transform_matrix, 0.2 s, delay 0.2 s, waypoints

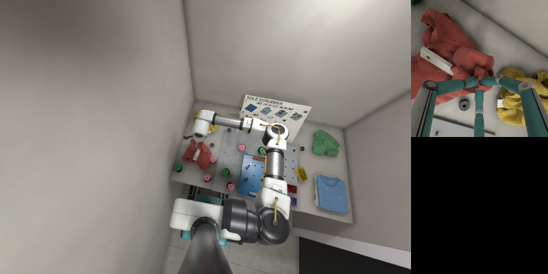R 456 129 887, 17 12 -98, 98 -10 16, 6, tips 0 -8 200, 8 5 199, -10 5 200. Base. Camera 45 6 1917, 40 7 -92, 16 -99 0
matrix: 0.079 0.983 0.168 0.456 0.988 -0.100 0.119 0.129 0.134 0.156 -0.979 0.887; gripper: 0.006; thumb: 0.000 -0.008 0.200; index: 0.008 0.005 0.199; middle: -0.010 0.005 0.200
base: 0.000 0.000 0.000

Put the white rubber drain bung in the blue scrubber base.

matrix: 0.079 0.983 0.168 0.450 0.988 -0.100 0.119 0.130 0.134 0.156 -0.979 0.882; gripper: 0.002; thumb: 0.000 -0.007 0.199; index: 0.006 0.003 0.199; middle: -0.008 0.004 0.199
